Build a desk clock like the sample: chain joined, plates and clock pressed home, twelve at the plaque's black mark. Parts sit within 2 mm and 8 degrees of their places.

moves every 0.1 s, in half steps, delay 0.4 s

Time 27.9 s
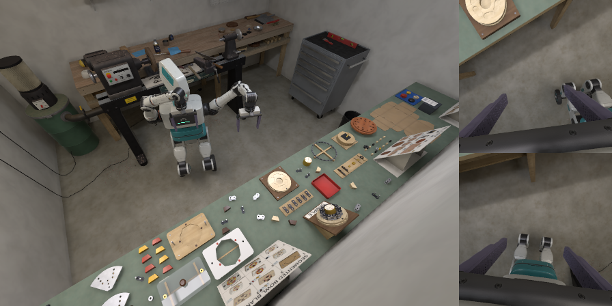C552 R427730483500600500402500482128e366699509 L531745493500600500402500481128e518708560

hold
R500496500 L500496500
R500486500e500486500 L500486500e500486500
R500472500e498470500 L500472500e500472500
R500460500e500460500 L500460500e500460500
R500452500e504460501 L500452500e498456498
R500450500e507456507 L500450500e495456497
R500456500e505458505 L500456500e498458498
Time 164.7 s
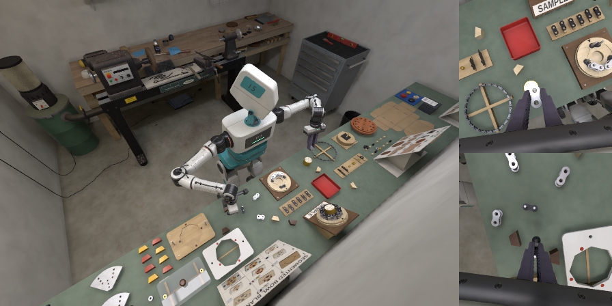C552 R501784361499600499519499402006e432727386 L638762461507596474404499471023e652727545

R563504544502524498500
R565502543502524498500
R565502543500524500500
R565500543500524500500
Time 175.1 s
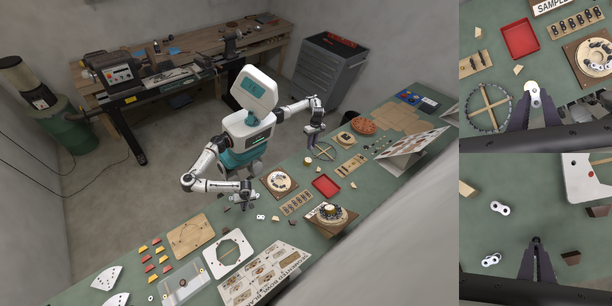C552 R518791371500600500402500479006e444725378 L638762461507596474404499471023e652727545

R566498541500510500500
R568502541500510500500
R568502539500510498500e571486486
R568502541502510498500
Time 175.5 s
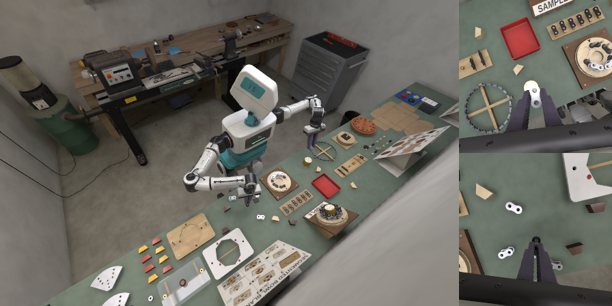C552 R525784375500600500401500483006e450721376 L638762461507596474404499471023e652727545

R568502541500510498500
R568502541500512498500
R567500543500512498500
R567500543500510500500
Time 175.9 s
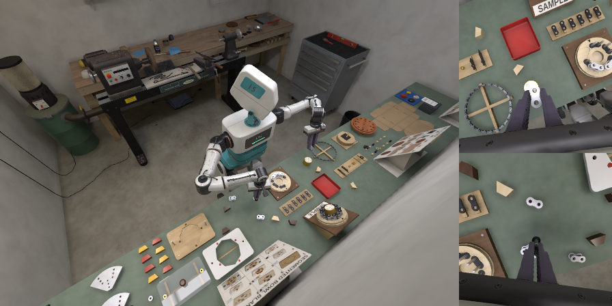C552 R540784384499600500400499491006e466719371 L638762461507596474404499471023e652727545

R568502541500510500500
R568504539500510498500e575492514
R568504539500510498500e571492518
R568502539500510498500e572496522
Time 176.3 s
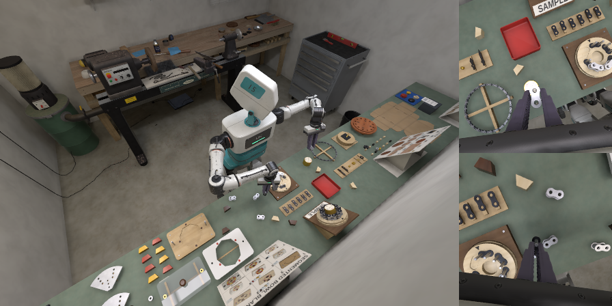C552 R555785393500600500400500500006e484717370 L638762461507596474404499471023e652727545

R568502541502510498500e570500524
R568500541502512498500
R566502541500512498500
R562508540500510498500
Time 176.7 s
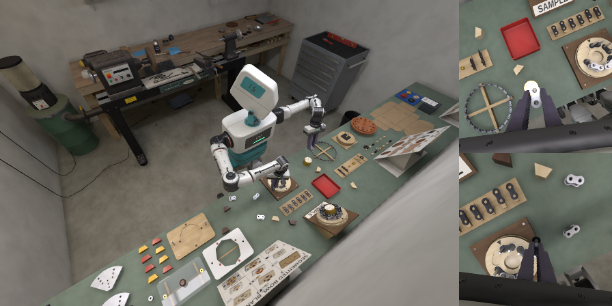C552 R572785403499600500400499509006e505716375 L638762461507596474404499471023e652727545

R557514534500508498500
R542522522500506498500
R524530515
R513532508500502500500
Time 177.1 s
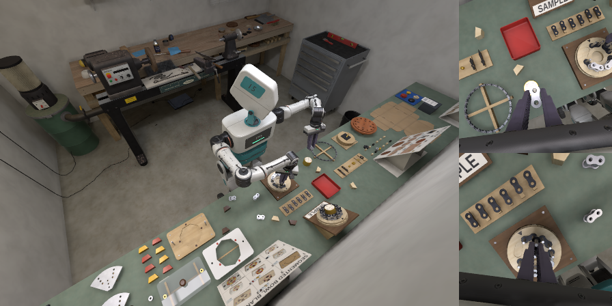C552 R587786412500600500402500517006e520717382 L638762461507596474404499471023e652727545

R507526503
R502514502
R500504502500500498500
hold
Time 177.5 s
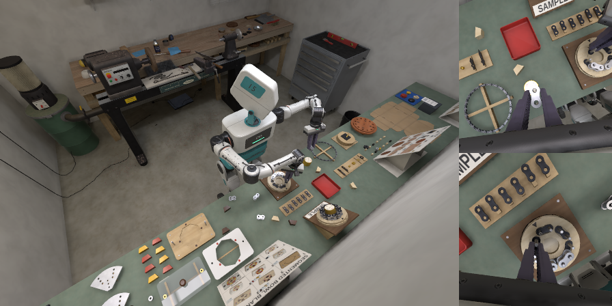C552 R594790417500600500402500521006e526719385 L638762461507596474404499471023e652727545

hold
R500504498
R502508498
R502510500
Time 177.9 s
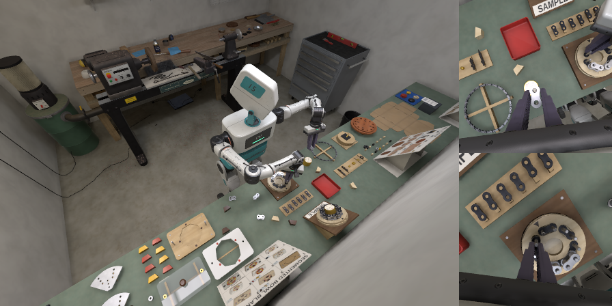C552 R595794417500600500402500522006e527721386 L638762461507596474404499471023e652727545

R500508502
R500506500
R500506500
hold
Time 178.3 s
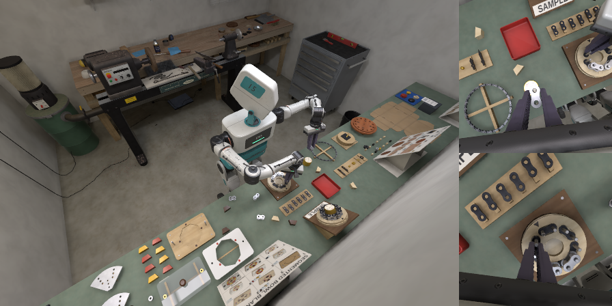C552 R596795417500600500402500522006e528722386 L638762461507596474404499471023e652727545

R500504500e500494502
hold
hold
hold
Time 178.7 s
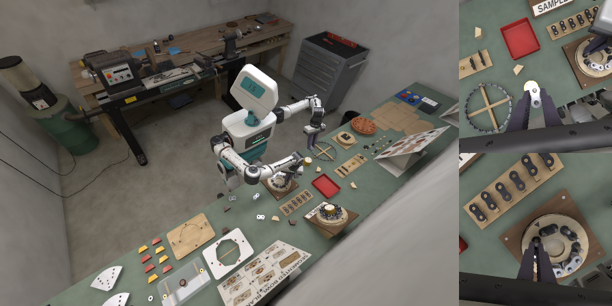C552 R596797417500600500402500522006e528723386 L638762461507596474404499471023e652727545

hold
R500500500500500500518
hold
hold
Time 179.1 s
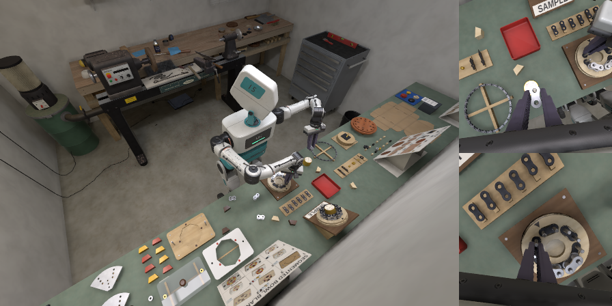C552 R596797417500600500402500522006e528722386 L638762461507596474404499471023e652727545

hold
hold
hold
hold
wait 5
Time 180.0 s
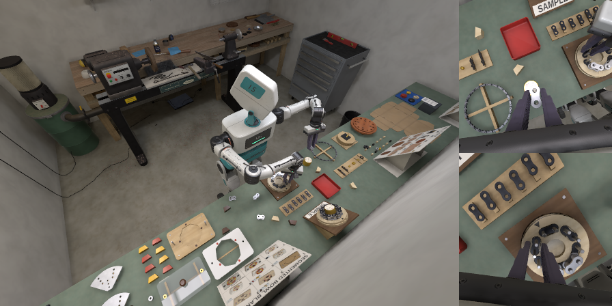C552 R596797417500600500402500522024e528722386 L638762461507596474404499471023e652727545

R500482500500500500515
R500464498
R497450494500496500500
R493444493500494500500
R486454486500488500500
R478470475500480502500
R473486466500474502500
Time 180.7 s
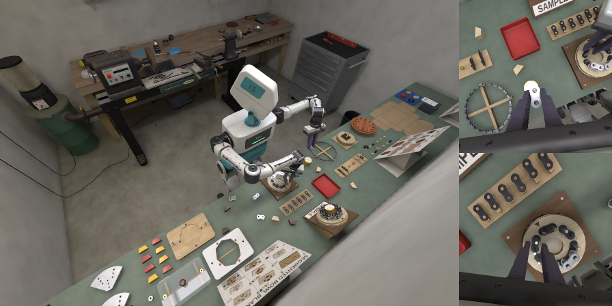C552 R596792417500600500402500521024e527720386 L638762461507596474404499471023e652727545

R468496462500470500500 L498500498
R466502462500468500500 L491502493
R466502462500468502500e463500479 L484506486
R466502460500468502500e463500481 L477510477
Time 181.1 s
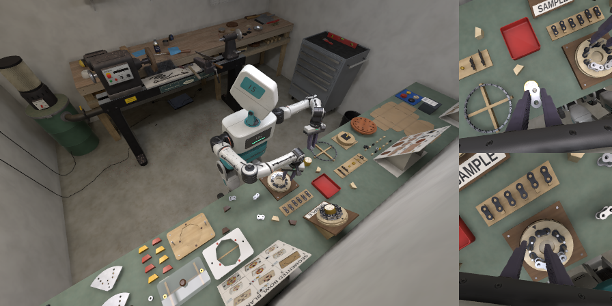C552 R591783412500600500400500507039e522716383 L638762461507596474404499471023e652727545

R466502460500466500500e459502480 L470512472
R466502460500468500500 L465512469
R466502460500468500500 L463512467
R466502460500468500500 L463514467
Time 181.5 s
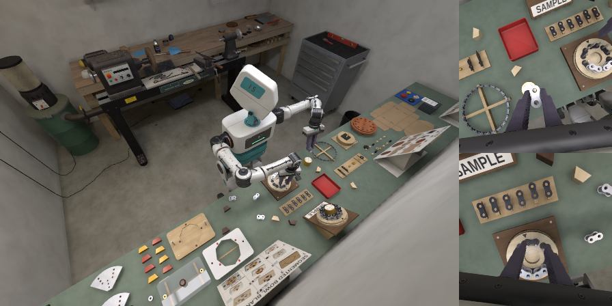C552 R584783403500600500402500482039e513717378 L635763458507596474404499471023e654726541

R468502460500468502500 L463514467
R468502460498468502500 L463512467
R468502460498468500500 L463514467
R466500462500468500500 L463514467
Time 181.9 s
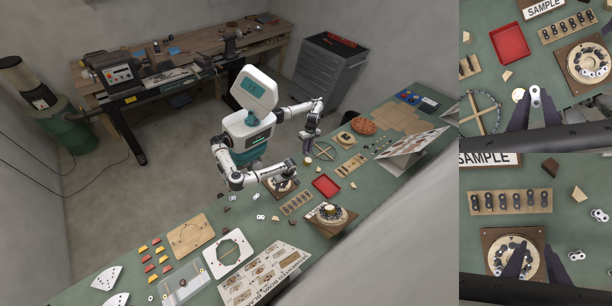C552 R576783395500600500409501458039e504718374 L627766451507596474404499471023e657724531

R466500460500468500500 L463512467
R468502460500468500500 L465512465
R466502460500468502500 L465514465500498502500e500488441
R466502460500468502500 L463514467
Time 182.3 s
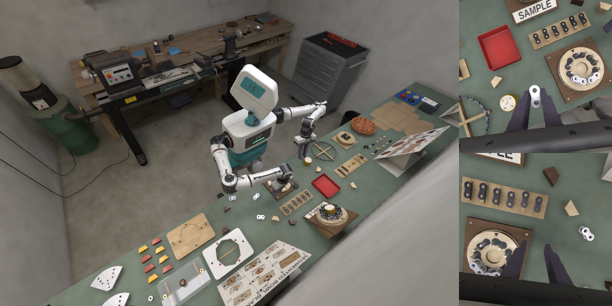C552 R570784387500600500420500439039e497719372 L620769445507596474404499471023e659722521

R466502460500468500500 L463512467
R466502460500468500500 L463512467
R466502460498468500500e465498499 L463512467
R466502460498468500500 L465514469
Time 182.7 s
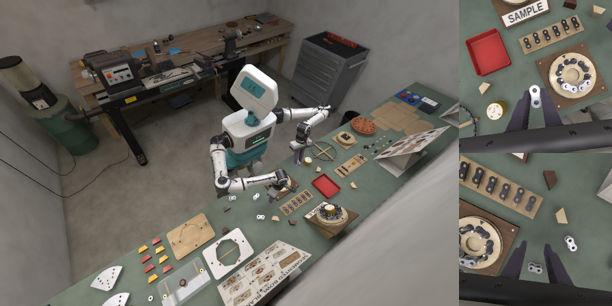C552 R562784378500600500438500422039e489721370 L612772437507597475405499470023e660720508

R466502460500468500500 L465516471
R466504462500468500500 L470520472
R468506462498470500500 L472524476
R473514467498474500500 L479530481
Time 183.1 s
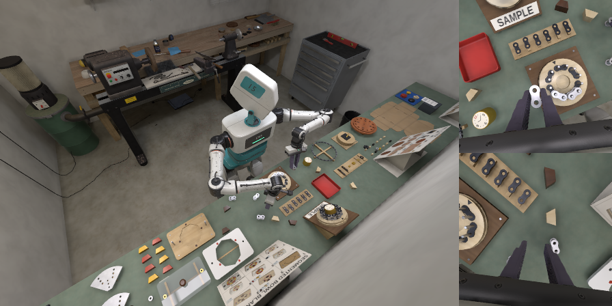C552 R555784369500600500459500409039e481722370 L604775430507597475405499470023e658719494

R478526473500478500500 L484534486
R485540482500486502500 L491536493
R493550491500492502500 L495534497
R497544496 L498528498
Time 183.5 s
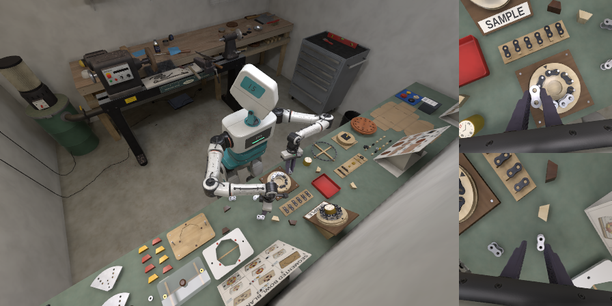C552 R547786360500600500484500401039e473724370 L597781424507596475405499470023e655721482

R498532498 L498518498e500504498
R500518500 Le500496500
hold
hold
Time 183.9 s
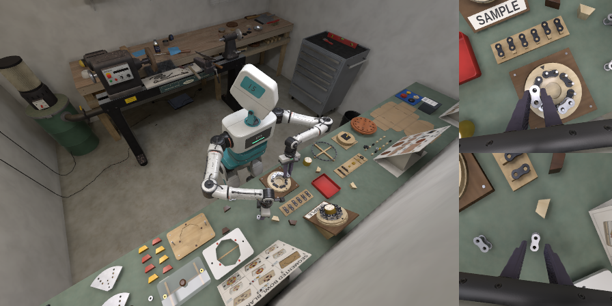C552 R545795357499600500491500400039e471727370 L595788423507596475405499470023e654724480

L500500500
hold
L502502500
L502504498
L502504498
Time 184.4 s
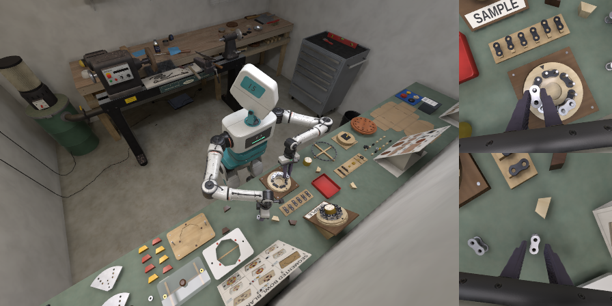C552 R545798357499600500491500400039e471729370 L595789423507596474405499470023e654725480

L500504500
L500506500
L500506500
L500508500
L500508500
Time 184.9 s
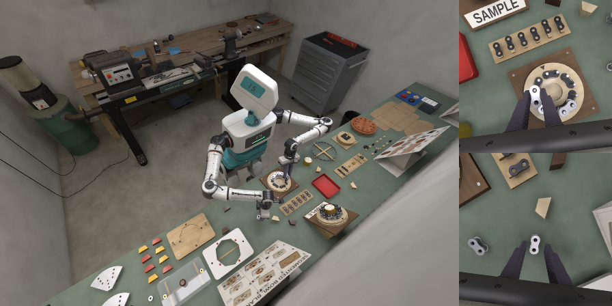C552 R545798357499600500491500400039e471729370 L596790422507596474405499470023e654725480

L500504500
L500504500
hold
hold
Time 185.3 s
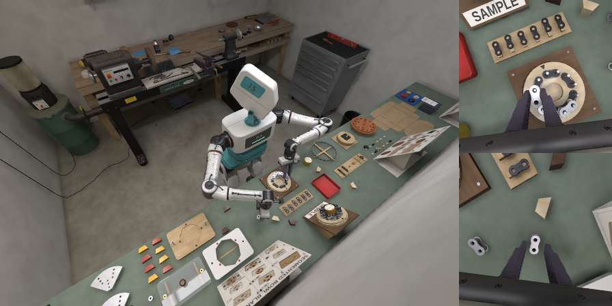C552 R545798357499600500491500400039e471729370 L596792422507596475405499470023e654726480

hold
L500502500
L500506500
L500510500
L500512500
L500512500
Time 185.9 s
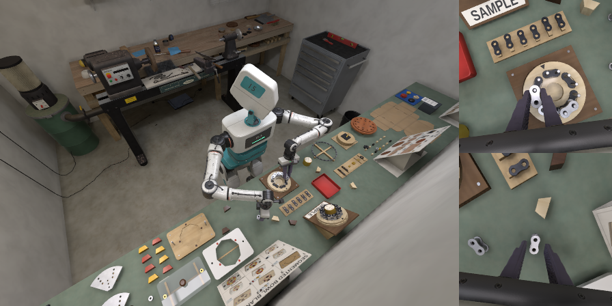C552 R545798357499600500491500400039e471729370 L595793422507596474405499470023e654727480

L500512500
L500510500
L500510500
L500508500
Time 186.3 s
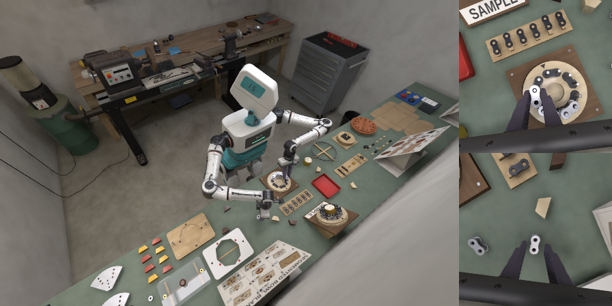C552 R545798357499600500491500400039e471729370 L596794422507596474405499470023e654728480

L500506500
hold
hold
L500502500500500500514
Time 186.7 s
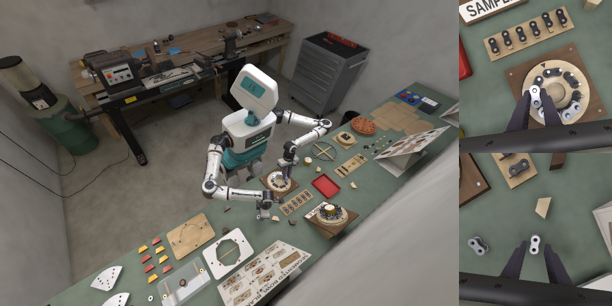C552 R545798357499600500491500400039e471729370 L596797422507596474405499470023e654729480

L500502500500500500509
hold
hold
hold
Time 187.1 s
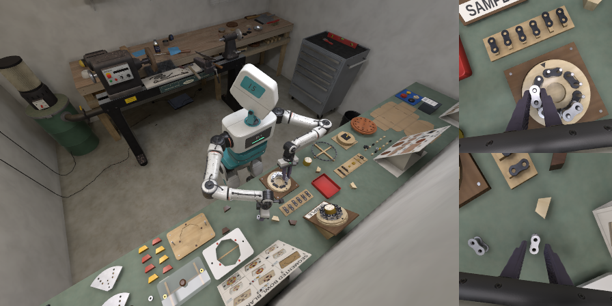C552 R545798357499600500491500400039e471729370 L596797422507596474405499470023e654729480

hold
hold
hold
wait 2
R500502500 L500482500
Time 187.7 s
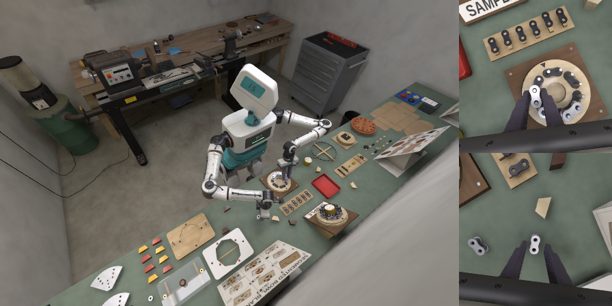C552 R545798357499600500491500400039e471729370 L596798422507596474405499470032e654730480

R500506500 L502462500
R500510500 L508446503502498500500
R500510500500498498500 L515440506
R500510500 L530448510504496501500
R500508500 L549462515508492503500
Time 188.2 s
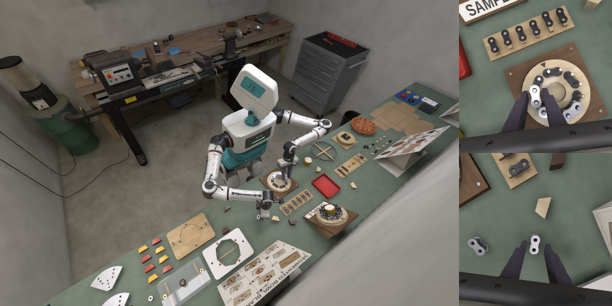C552 R545798357499600500491500400039e471729370 L596795422507596474405498470032e654728480

R500508500 L564474523511490505500
R500510500 L572480526511490505500
R500510502 L577484529511490505500e514496567
R500508500e502496500 L579486529511488505500e509496561
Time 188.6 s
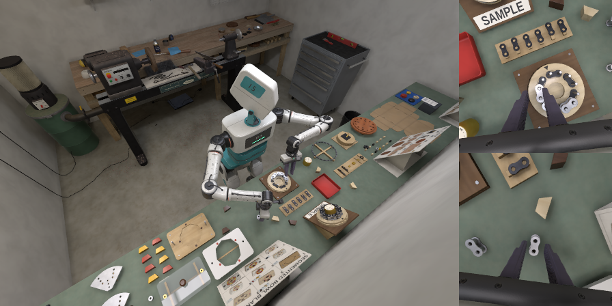C552 R545800357500600500492500400039e471730370 L601783424507597476406499467032e656723486

R500508500 L581488529511488505500e506500554
R502508500 L581488529513490504500
R500512502500498500500 L579488527513490504500
R500510500 L576488525511488505500
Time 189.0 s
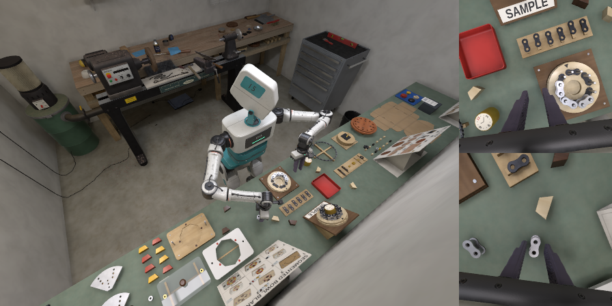C552 R545802357500600500492500400039e471731370 L615779429505599484408498461032e659722497

R500508500 L568488525510488503500
R500506500 L560490524508492503500
R500506500 L547492516506494501500
R500506500 L532494510504494499500
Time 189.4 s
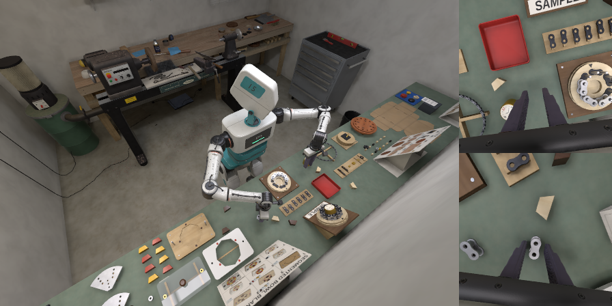C552 R545804358500600500492500400039e471731370 L632776435501600493412498453032e660723508

L515496504504498499500
L504498501502500500500
hold
hold
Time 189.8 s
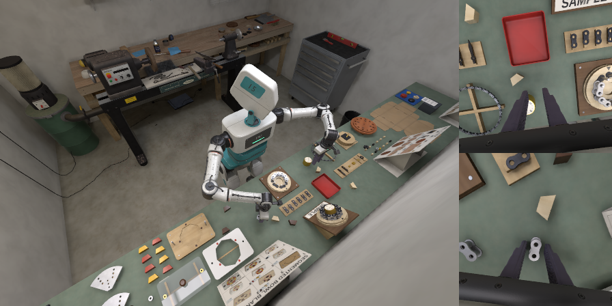C552 R545806358500600500493500400039e471731370 L645774440499600499415498447032e660723513

R500500500500500500495
hold
hold
hold
